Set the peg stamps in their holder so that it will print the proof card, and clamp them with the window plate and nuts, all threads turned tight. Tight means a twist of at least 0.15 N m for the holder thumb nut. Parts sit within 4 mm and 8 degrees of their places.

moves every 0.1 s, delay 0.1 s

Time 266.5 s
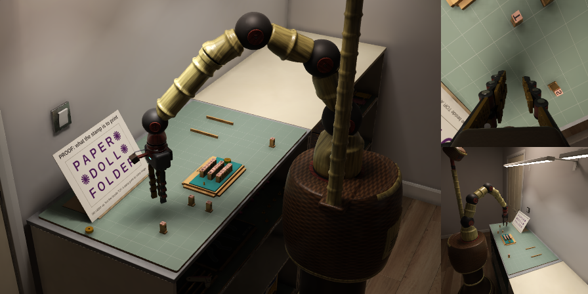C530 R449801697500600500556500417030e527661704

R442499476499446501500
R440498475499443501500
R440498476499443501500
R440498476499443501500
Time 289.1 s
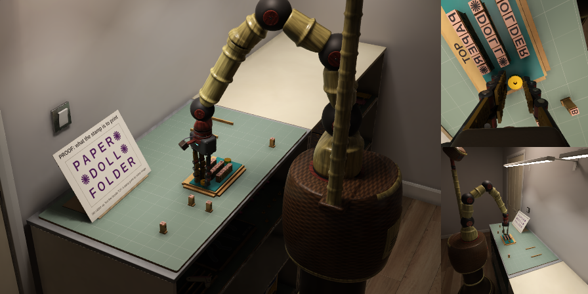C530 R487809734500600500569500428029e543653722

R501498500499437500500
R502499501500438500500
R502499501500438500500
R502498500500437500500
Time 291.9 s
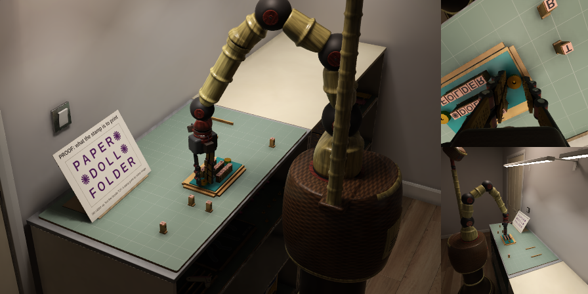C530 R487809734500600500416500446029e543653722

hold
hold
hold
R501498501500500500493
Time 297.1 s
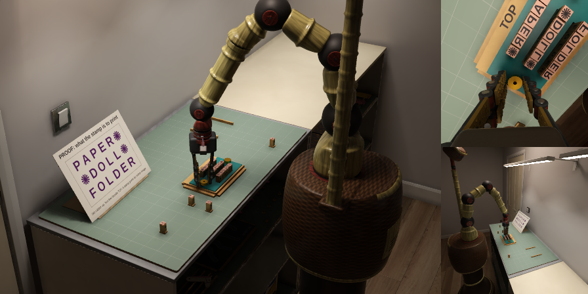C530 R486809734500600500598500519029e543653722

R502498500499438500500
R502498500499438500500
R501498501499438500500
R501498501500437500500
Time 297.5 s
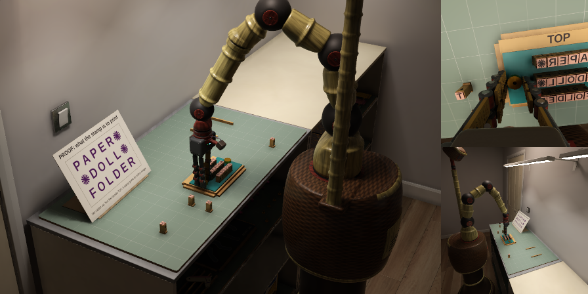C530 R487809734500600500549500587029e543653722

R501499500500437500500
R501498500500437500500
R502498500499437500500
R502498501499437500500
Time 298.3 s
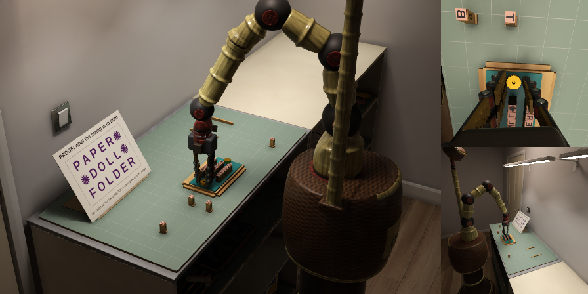C530 R486809734500600500405500531029e543653722

R502498500499440500500
R501498500499450500500
R501498501500463500500
R501498501500479500500
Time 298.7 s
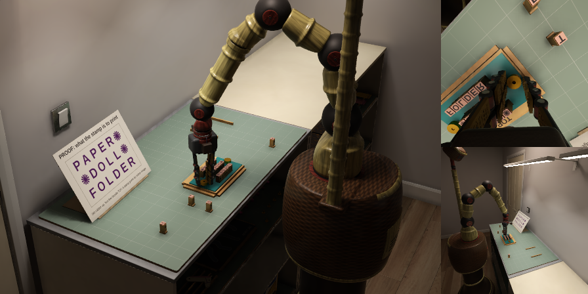C530 R486809734500600500410500456029e543653722

R502499500
hold
hold
R501498500500500500488
hold
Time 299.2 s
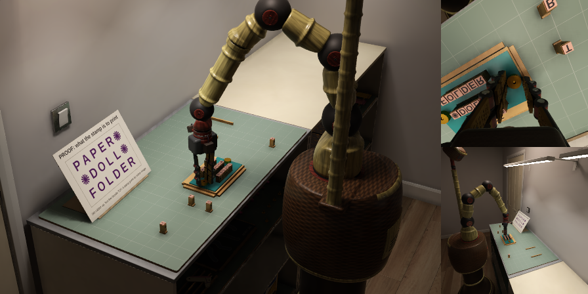C530 R487809734500600500416500446029e543653722

hold
hold
hold
hold
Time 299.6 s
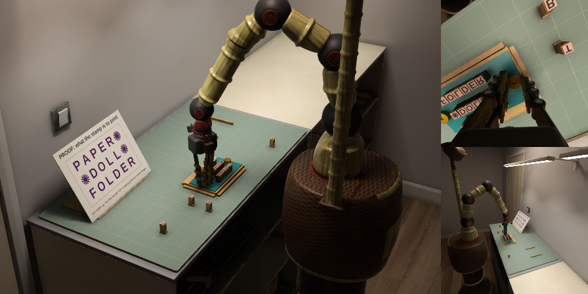C530 R487809734501600500416500445024e543653722

hold
R501498501500500501493
R501498501500507501504
R501498501500519501500
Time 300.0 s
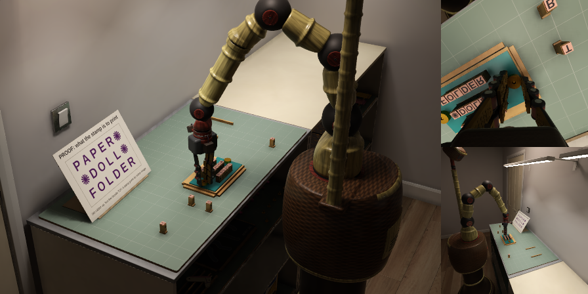C530 R487809734500600500416500446023e543653722

R501498501500534500500
R501499500500549500500
R501499500501559500500
R501499500501562500500
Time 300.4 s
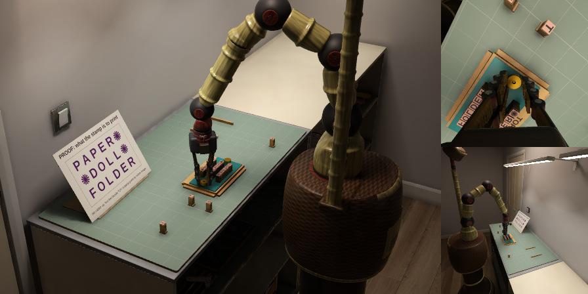C530 R487809734500600500400500497023e543653722

R501499500501562500500
R501499500500562501500
R501499500500563501500
R501499500500563501500
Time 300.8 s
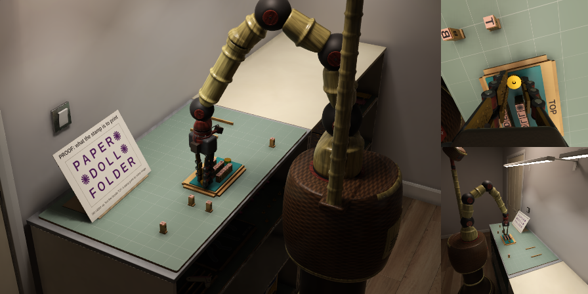C530 R487809734500600500433500574023e543653721

R500499500500563500500
R500499500500563500500
R500499500500563500500
R500499500501563501500
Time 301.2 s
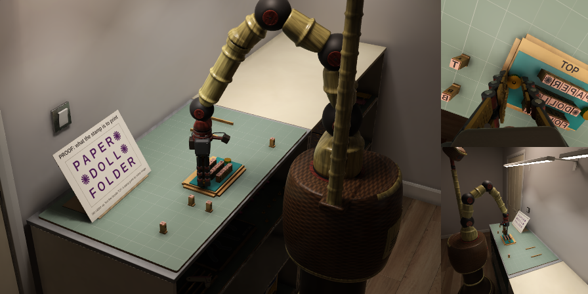C530 R487809734501600500515500599023e542653722

R500499500501562501500
R500499500501562501500
R500499500500563501500
R500499500500563501500
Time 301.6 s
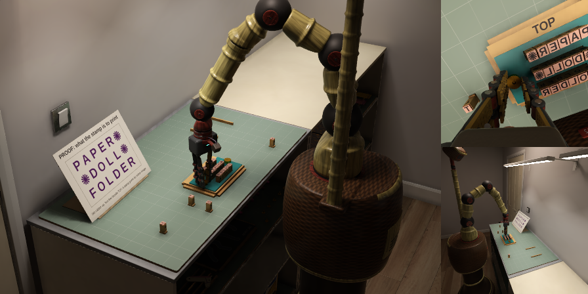C530 R487809734501600500586499552023e542653722

R500499501500563501500
R500499501501563500500
R500499501501563500500
R500499501501562501500
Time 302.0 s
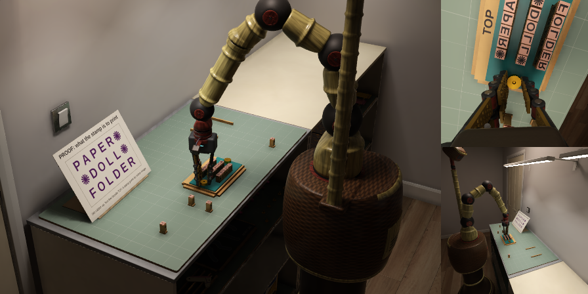C530 R487809734501600500597499477023e542653722

R500499501501562501500
R500499501501563501500
R500499501501557501500
R500499501501545501500
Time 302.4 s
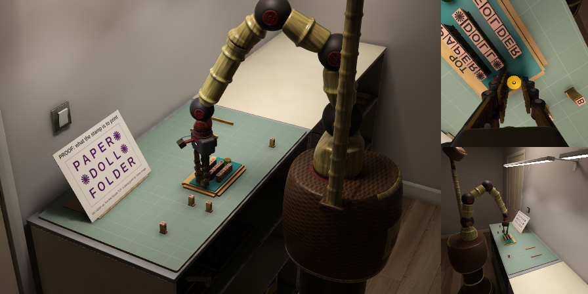C530 R487809734501600500545499411023e542653722

R500498501501528500500
R501498501501513500500
hold
hold
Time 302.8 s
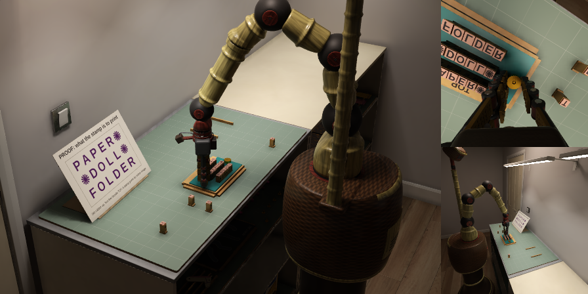C530 R487809734501600500501500400023e542653722

R501498501500500501510
R501498501500499501506
hold
hold
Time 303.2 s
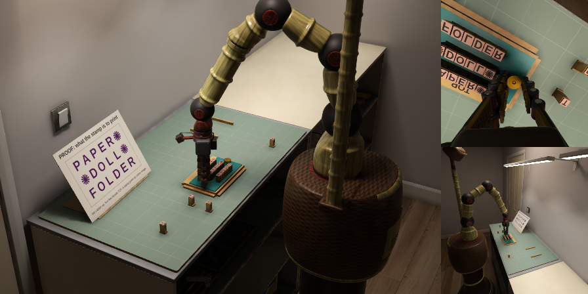C530 R487809734500600500500500400023e543653722

hold
R501499501
R502499500500498500500
R502499500500488500500
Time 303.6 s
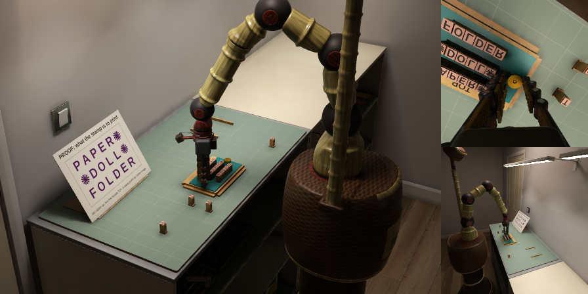C530 R486809734500600500501500400030e543653722

R502498500500475500500
R501498501500458500500
R501498501500445500500
R501499500500439500500
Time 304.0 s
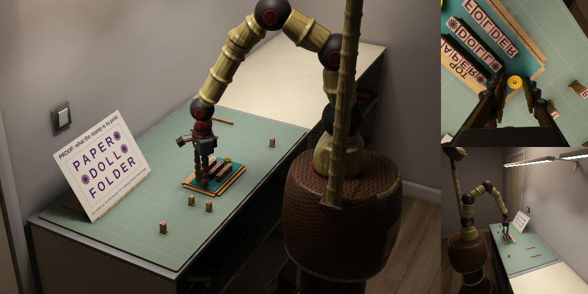C530 R486809734500600500543500410029e543653722

R502499500499437500500
R502498500499437500500
R502498501499437500500
R501498501500438500500
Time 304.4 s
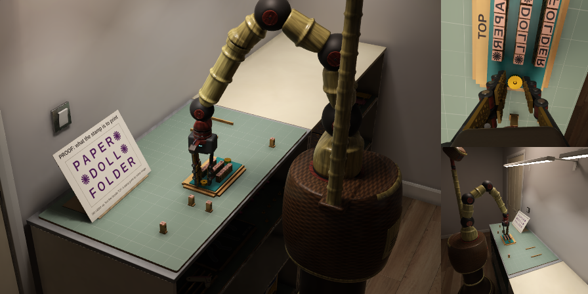C530 R487809734500600500597500475029e543653722

R501499500500438500500
R501498500499437500500
R502498500499437500500
R501498501499437500500
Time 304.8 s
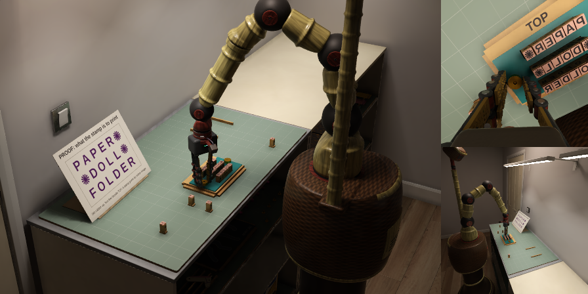C530 R487809734500600500581500559029e542653721

R501499501500438500500
R501499501500438500500
R502499500500437501500
R502498500499437500500
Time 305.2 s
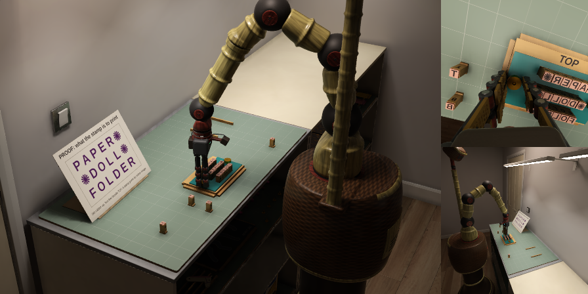C530 R486810734501600500507500600029e542653722

R502498500499437500500
R501498501500438500500
R501499500500438500500
R501498500500437500500
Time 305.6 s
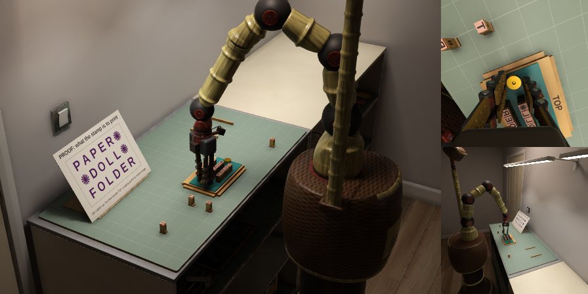C530 R487809734500600500435500576030e542653722

R501498500499437500500
R502498501499437500500
R502499501499440500500
R502499500500450501500
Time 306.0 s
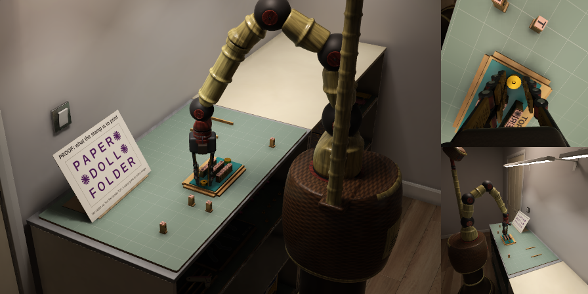C530 R487809734501600500401501488029e542653722

R501498500500463501500
R501498500500479500500
hold
hold
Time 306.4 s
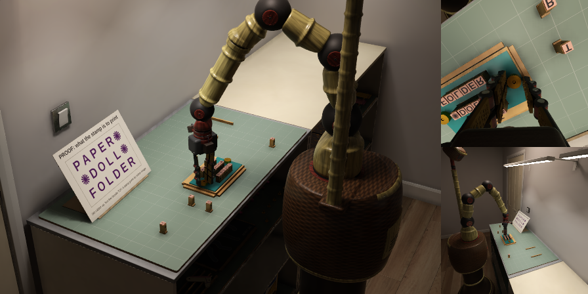C530 R486809734500600500416500446030e543653722

hold
hold
R502498500500500500488
hold
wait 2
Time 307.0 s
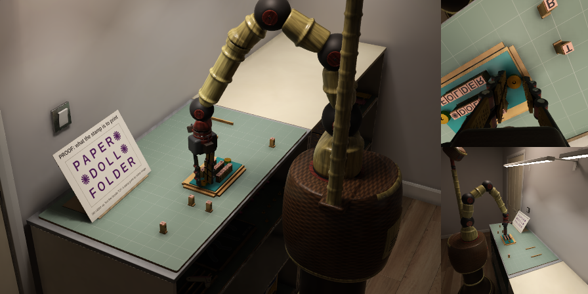C530 R487809734500600500416500446029e542653721

hold
hold
hold
R501499500500500501493
R501499500500507501504
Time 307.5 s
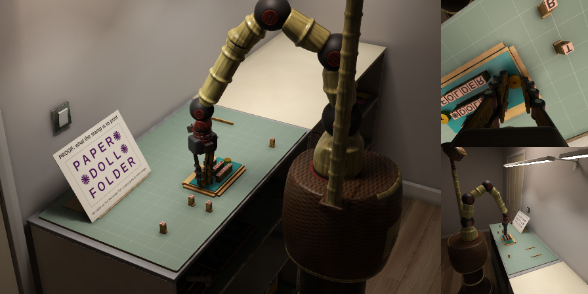C530 R487809734500600500416501446023e542653721

R501499500500518501500
R501499501500534500500
R501499500500549500500
R501499500500559500500
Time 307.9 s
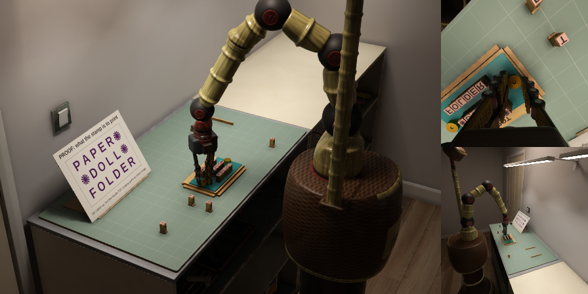C530 R487809734500600500405500467023e542653721

R501499500500563500500
R501499500500563500500
R501499500501563500500
R501499500501563500500
